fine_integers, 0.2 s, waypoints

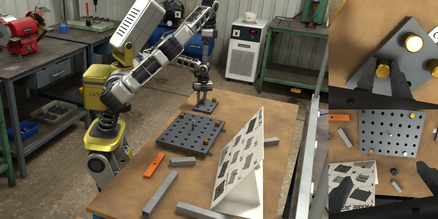R 401 43 448, 0 0 -100, 0 100 0, 110. L 422 456 35, 0 0 -100, 98 22 0, 24. Base. Camera 344 -1489 915, -6 90 -44, 99 9 4
40105,4335,44800,-4,31416,13,11000,42187,45556,3476,-19638,-24520,37,2414,0,0,0

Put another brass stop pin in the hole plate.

40106,4336,44801,-3,31415,14,11000,42202,45451,5767,-19637,-24533,17,1416,-23,2,-1
